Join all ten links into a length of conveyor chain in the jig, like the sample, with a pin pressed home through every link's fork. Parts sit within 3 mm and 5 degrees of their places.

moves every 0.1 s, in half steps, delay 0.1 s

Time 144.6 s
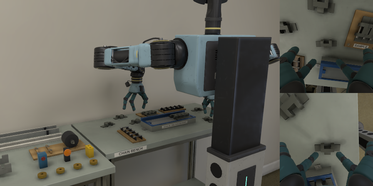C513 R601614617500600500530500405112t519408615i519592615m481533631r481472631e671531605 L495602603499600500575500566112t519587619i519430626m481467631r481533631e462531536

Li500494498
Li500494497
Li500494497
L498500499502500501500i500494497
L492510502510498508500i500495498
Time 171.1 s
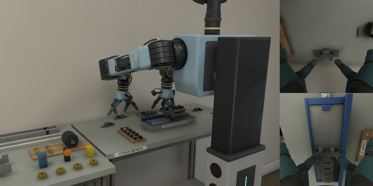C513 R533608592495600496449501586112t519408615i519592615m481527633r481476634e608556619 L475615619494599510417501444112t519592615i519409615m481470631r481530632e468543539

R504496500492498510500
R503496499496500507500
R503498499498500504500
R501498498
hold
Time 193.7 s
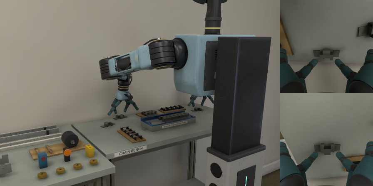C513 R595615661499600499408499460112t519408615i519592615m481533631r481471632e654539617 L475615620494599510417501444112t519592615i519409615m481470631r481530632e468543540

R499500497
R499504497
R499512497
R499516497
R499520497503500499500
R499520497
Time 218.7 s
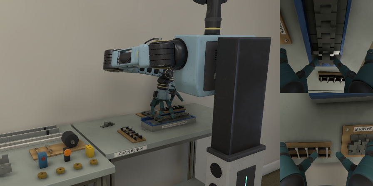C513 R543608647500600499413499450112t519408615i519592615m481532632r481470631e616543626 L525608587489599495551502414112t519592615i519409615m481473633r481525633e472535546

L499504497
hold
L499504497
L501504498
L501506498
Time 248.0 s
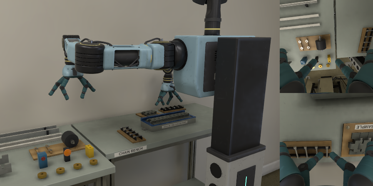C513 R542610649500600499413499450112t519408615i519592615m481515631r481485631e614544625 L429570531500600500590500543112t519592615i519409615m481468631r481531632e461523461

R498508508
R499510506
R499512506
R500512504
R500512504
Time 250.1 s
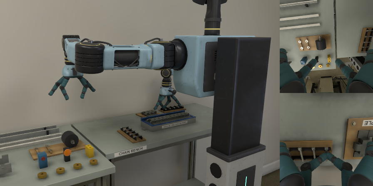C513 R540617652500600500413500450112t519408615i519592615m481505628r481497626e611547624 L429570531500600500590500543112t519592615i519409615m481468631r481531632e461523461

hold
Rm500494497r500506497
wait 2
Rm500510503r500489505
hold
Rr500489505
hold
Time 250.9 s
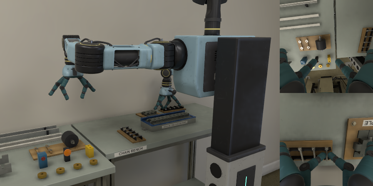C513 R540617652500600500413500450112t519408615i519592615m481511630r481492629e611547624 L429570531500600500590500543112t519592615i519409615m481468631r481531632e461523461

hold
Rr500499500
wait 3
R501500498
hold
R501502498
R503504499
R503504499
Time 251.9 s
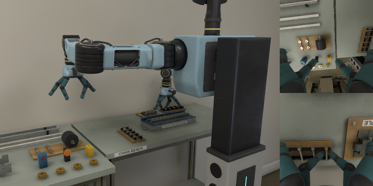C513 R540617652500600500413500450112t519408615i519592615m481515631r481486631e610547624 L429570531500600500590500543112t519592615i519409615m481468631r481531632e461523461

hold
hold
hold
Rm500483493r500516493
hold
hold
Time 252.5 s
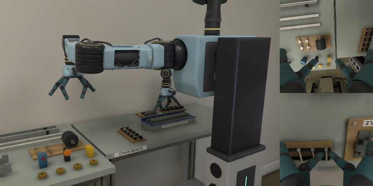C513 R540618652500600500413500450112t519408615i519592615m481513631r481488630e610547624 L429570531500600500590500543112t519592615i519409615m481468631r481531632e461523461

Rm500485492r500514492
Rm500483490r500517490
hold
hold
hold
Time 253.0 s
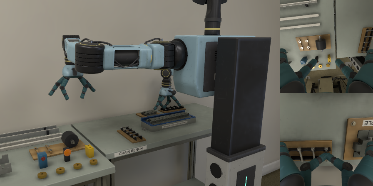C513 R540617652499600500413499450112t519408615i519592615m481504627r481496626e610547624 L429570530500600500590500543112t519592615i519409615m481468631r481531632e461523461

hold
R503498499
R503492499
R503484499
R503476499
R503470499
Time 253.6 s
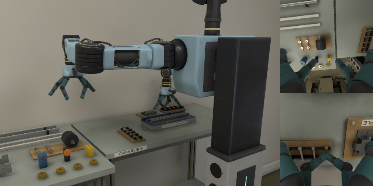C513 R540616652499600500413499450112t519408615i519592615m481504627r481496626e610546624 L429570531500600500590500543112t519592615i519409615m481468631r481531632e461523461

R503470499
R503480499
hold
hold
hold
Rt500501501i500499501m500489495r500511495
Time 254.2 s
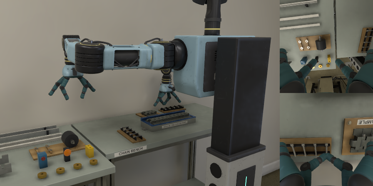C513 R540612652500600500413499450112t519408615i519592615m481504627r481496626e611545625 L429570531500600500590500543112t519592615i519409615m481468631r481531632e461523461

Rt500507506i500493506m500506504r500494504
Rt500516512i500484512m500534510r500466510
Rt500522513i500478514m500554506r500449506
Rt500520510i500480511m500555500r500444500
Rt500512505m500538495
Ri500493503
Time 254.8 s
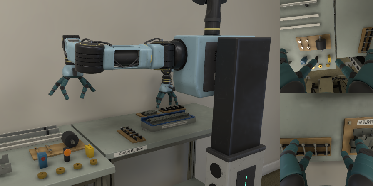C513 R540612652500600500413500450112t519431630i519571629m481554635r481447634e611545625 L429570531500600500590500543112t519592615i519409615m481468631r481531632e461523461

hold
Rr500497499
Rt500513500i500487500m500489500r500512500
Rm500488500
Rt500512500i500489500m500489500r500512500
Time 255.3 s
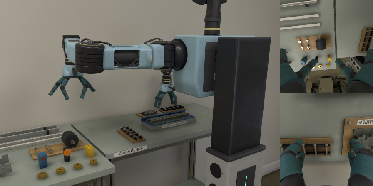C513 R540612652500600500413500450104t519440631i519561632m481561632r481439632e611545625 L429570531500600500590500543112t519592615i519409615m481468631r481531632e461523461

Rt500511500i500489500m500490500r500510500
Rt500512496i500489499m500489500r500511499
Rt500512492i500489496m500489496r500511495
Rt500515484i500489489m500490491r500511489
Rt500515484i500483482m500486484r500517482
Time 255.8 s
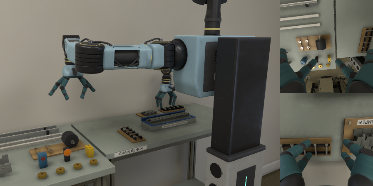C513 R540612652500600500413500450068t519460626i519544630m481544630r481457629e611545625 L429570531500600500590500543112t519592615i519409615m481468631r481531632e461523461

Rt500512487i500485484m500485483r500514484
Rt500509492i500488488m500487487r500511488
Rt500508496i500491492m500491491r500508492
Rt500510498i500492495m500492494r500508495
Rt500506500i500491498m500492497r500509498
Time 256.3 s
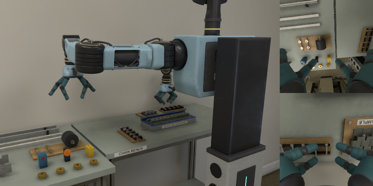C513 R540612652500600500413500450032t519478610i519525611m481526611r481474611e611545625 L429570531500600500590500543112t519592615i519409615m481468631r481531632e461523461

Rt500505500i500494499m500491499r500508499
Rt500505497i500491496m500494496r500506496
Rt500501500i500497500m500496500r500503500
Rt500505497i500492496m500493496r500507496
Rt500499501i500500501m500499501r500501501
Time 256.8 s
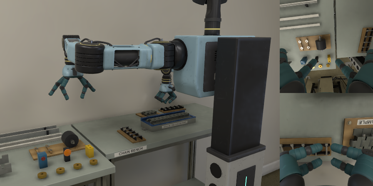C513 R540612652500600500413500450014t519485608i519516608m481517608r481483608e611545625 L429570531500600500590500543112t519592615i519409615m481468631r481531632e461523461

Ri500501501m500500501r500500501
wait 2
Rr500499501
R503500499
R503502499
R501508498
R501510498
R503514499
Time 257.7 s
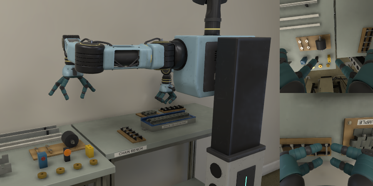C513 R540612652500600500413499450015t519484609i519516609m481516609r481484609e611545625 L429570531500600500590500543112t519592615i519409615m481468631r481531632e461523461

R503514499
R503514499
R503512499
R503512499
R503514499
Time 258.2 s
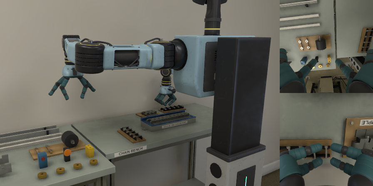C513 R540615652500600500413500450015t519484609i519516609m481516609r481484609e610546624 L429570531500600500590500543112t519592615i519409615m481468631r481531632e461523461

R503514499501500498500
R503514499
R503514499
R504514497
R503512499
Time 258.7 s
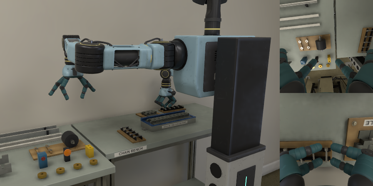C513 R540618652500600500413500450015t519484609i519516609m481516609r481484609e609547624 L429570531500600500590500543112t519592615i519409615m481468631r481531632e461523461

R503512499
R501512498
R501514498
R501512498
R503510499
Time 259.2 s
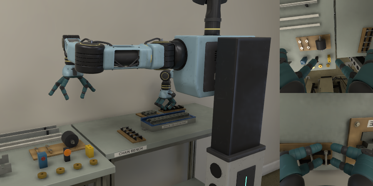C513 R540622652500600500413500450015t519484609i519516609m481516609r481484609e609549623 L429570531500600500590500543112t519592615i519409615m481468631r481531632e461523461

R504506500
R504504500
hold
hold
hold
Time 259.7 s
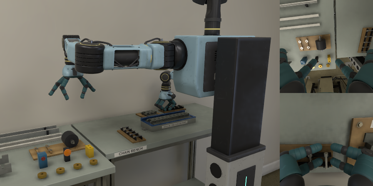C513 R540623652500600500413500450015t519484609i519516609m481516609r481484609e608549623 L429570531500600500590500543112t519592615i519409615m481468631r481531632e461523461

Rt500505500i500495500m500495500r500505500
hold
Rt500505500r500505500
Rt500505500i500495500m500495500r500505500
Rt500505500i500495500m500495500r500505500
Rt500505500r500505500
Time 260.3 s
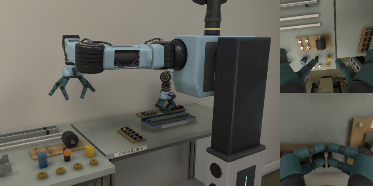C513 R540623652500600500413500450004t519490609i519511609m481511609r481489609e608549623 L429570531500600500590500543112t519592615i519409615m481468631r481531632e461523461

Rt500504500i500495500m500501500r500499500
Rt500500499i500499499m500499499r500502498
Rt500501498i500497497m500496497r500504496
Ri500497496m500495496r500506496
Rt500503498i500496497m500494497
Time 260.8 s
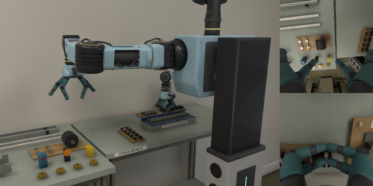C513 R540623652500600500413500450000t519494608i519507608m481509609r481491609e608549623 L429570531500600500590500543112t519592615i519409615m481468631r481531632e461523461

Rm500495497
Rt500502499
hold
R503498499
R501494498
R501490498
R503484499
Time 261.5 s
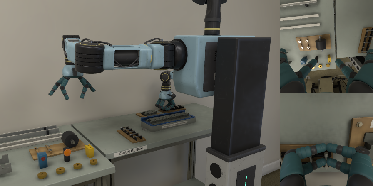C513 R540623652500600500413500450000t519494608i519506608m481508608r481492608e608549623 L429570531500600500590500543112t519592615i519409615m481468631r481531632e461523461

R503478499
R503476499
R503476499
R503474499e502484505
R503472499
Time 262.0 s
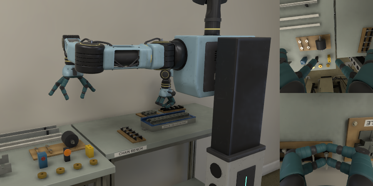C513 R540618652500600500413500450000t519494608i519506608m481508608r481492608e609548623 L429570531500600500590500543112t519592615i519409615m481468631r481531632e461523461

R503468499
R503468499
R503468499
R503474499
hold
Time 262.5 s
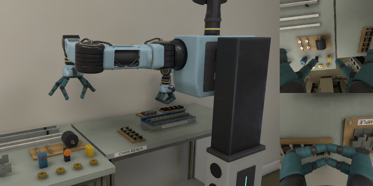C513 R540612652500600500413500450000t519494608i519506608m481508608r481492608e610545625 L429570531500600500590500543112t519592615i519409615m481468631r481531632e461523461

hold
hold
R506498494
R509498487
R517496473
R524496461
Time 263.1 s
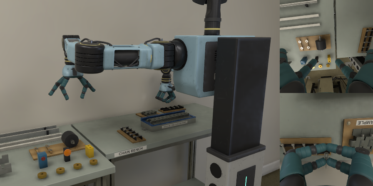C513 R540611651500600500413500450000t519494608i519506608m481508608r481492608e611544625 L429570531500600500590500543112t519592615i519409615m481468631r481531632e461523461

R533494443499498502500
R540494431
R544492424
R546492420498498499500e550496500
R546492420e547494498
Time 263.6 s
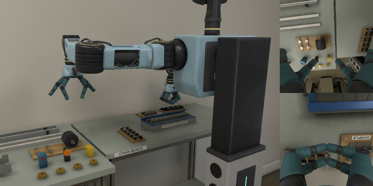C513 R546610639499600501414500449000t519494608i519506608m481508608r481492608e622545625 L429570531500600500590500543112t519592615i519409615m481468631r481531632e461523461

R547492418 L503498499
R547492418
R547494418498498499500
R547494418m500496498r500504498
R547494418t500502499r500503499
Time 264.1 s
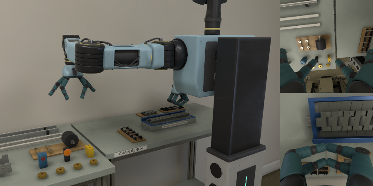C513 R556608622499600501414500448000t519494608i519506608m481506607r481494607e632544624 L429570531500600500590500543112t519592615i519409615m481468631r481531632e461523461

R547496418498498499500
R546496420
R546500420i500496498m500497498r500503498
R543506421
R540522426e515510493
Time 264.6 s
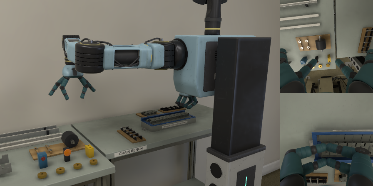C513 R565607605499600501415500447000t519494608i519506608m481506608r481494608e640545622 L429570531500600500590500543112t519592615i519409615m481468631r481531632e461523461

R535536437
R521546461t500503498
R509548484
R502542501
R500528504
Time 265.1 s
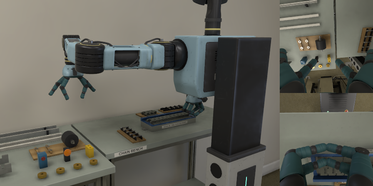C513 R571614594500600500415500447000t519494608i519506608m481506608r481494608e642548620 L429570530500600500590500543112t519592615i519409615m481468631r481531632e461524462

R501514503
R502506501
hold
hold
hold
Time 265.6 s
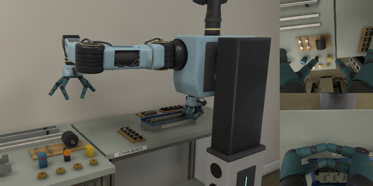C513 R571618594500600500415500447000t519494608i519506608m481506608r481494608e641549620 L429570531500600500590500543112t519592615i519409615m481468631r481531632e461524462

R503492499
R502484501t500500499i500499498m500500499r500500499
R500468504t500494501i500505500m500505501r500495501
R496458511t500491501i500508501m500509502r500491502
R489454533t500492501i500508501r500492501
R483458557
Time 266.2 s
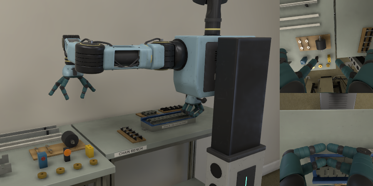C513 R570615595500600500415500447001t519491609i519508608m481508608r481492608e642548621 L429570531500600500590500543112t519592615i519409615m481468631r481531632e461524462

R475468575
R472478585m500501500
R468488587
R468492592500502500500
R468496592
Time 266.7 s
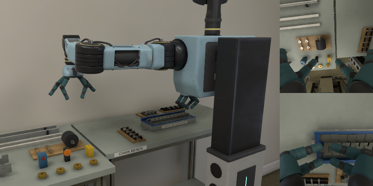C513 R565607610500600500415500447014t519485609i519515609m481515610r481485609e640544623 L429570531500600500590500543112t519592615i519409615m481468631r481531632e461524462

R468498592e469490511
R468502592501502503500e465492510
R466504591
R466508591
R469510590502502501500
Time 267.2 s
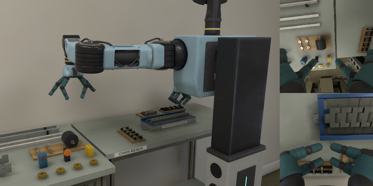C513 R557607630500600499414499448014t519485609i519515609m481515610r481485609e633543625 L429570531500600500590500543112t519592615i519409615m481468631r481531632e461523461

R470514588
R468518587
R470530579
R475544571
R485552549
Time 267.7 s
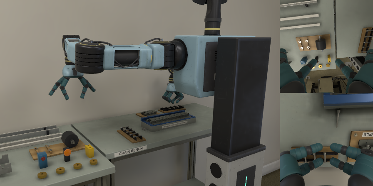C513 R551610648500600498414499449014t519485609i519515609m481515610r481485609e621544626 L429570531500600500590500543112t519592615i519409615m481468631r481531632e461523461

R492554527
R500544509
R502532501
R503516499
R503508499
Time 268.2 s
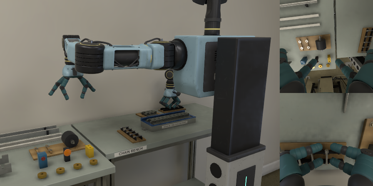C513 R547621656500600499414499449014t519485609i519515609m481515610r481485609e615548624 L429570531500600500590500543112t519592615i519409615m481468631r481531632e461523461

hold
hold
hold
R504502497
R502506496
R502508496
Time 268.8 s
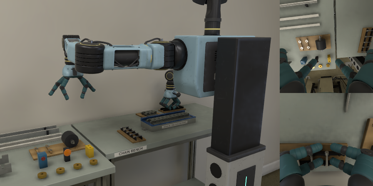C513 R547622656500600499414499449014t519485609i519515609m481515609r481485609e615548624 L429570531500600500590500543112t519592615i519409615m481468631r481531632e461523461

R501508498
R503506499
hold
hold
hold
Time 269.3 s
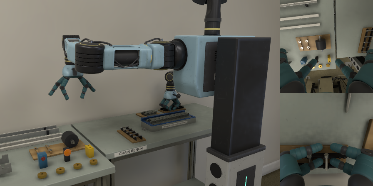C513 R547624656500600499414499449014t519485609i519515609m481515609r481485609e614549624 L429570531500600500590500543112t519592615i519409615m481468631r481531632e461523461

Rt500505500i500495500m500495500r500505501
hold
Rt500505500i500495500m500495500r500505500
Rt500505500i500495500m500495500r500505500
Rt500505500i500495500m500495500r500505500
Rt500505500i500495500m500500499r500501500
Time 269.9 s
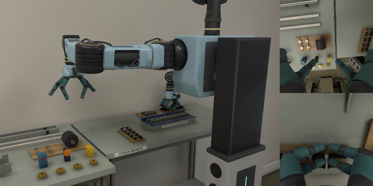C513 R547624656500600499414499449003t519491609i519510609m481510610r481491609e614549624 L429570531500600500590500543112t519592615i519409615m481468631r481531632e461523461

Rt500500499i500499499m500498498r500501498
Rt500501498i500498498m500496497r500504497
Rr500504497
Ri500498498
hold
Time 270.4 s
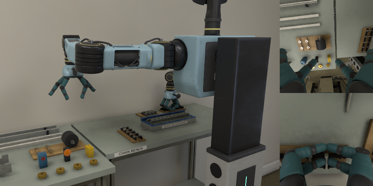C513 R547624656500600499414499449000t519494608i519507608m481509609r481492609e614549624 L429570531500600500590500543112t519592615i519409615m481468631r481531632e461523461

hold
R503492499
R503484499
R503470499
R503456499e507476508
R504438497
R505428491
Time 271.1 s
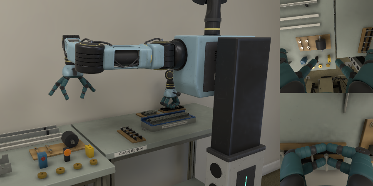C513 R547620656500600499414499449000t519494608i519507608m481509609r481492609e615547624 L429570531500600500590500543112t519592615i519409615m481468631r481531632e461523461

R513428473
R520438454498500499500
R530456437496500498500
R534472425495498497500
R535486419
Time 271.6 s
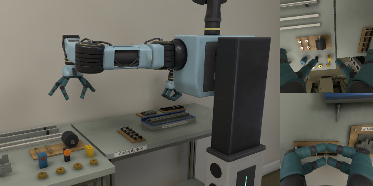C513 R550606649500600500414500449000t519494608i519507608m481509609r481492609e623542626 L429570531500600500590500543112t519592615i519409615m481468631r481531632e461523461

R533494415495498497500
R534498414
R535500414495500497500e535498494
R537502415e532498495
R537504415495498497500e531498494
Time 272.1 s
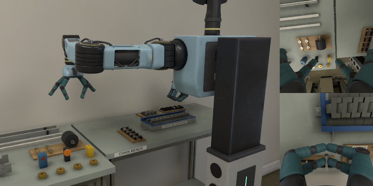C513 R557604632501600498414500448000t519494608i519507608m481509609r481492609e632542625 L429570531500600500590500543112t519592615i519409615m481468631r481531632e461523461

R535506414495498497500
R535506414495498497500
R535510414
R535510414495500497500
R534514414
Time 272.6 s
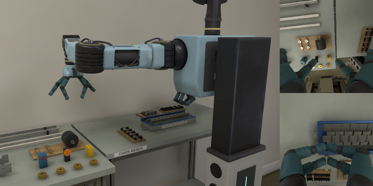C513 R563605616503600496415500448000t519494608i519507608m481509609r481492609e638542623 L429570531500600500590500543112t519592615i519409615m481468631r481531632e461523461

R533518415
R532528421
R528538433
R518546455
R509548475
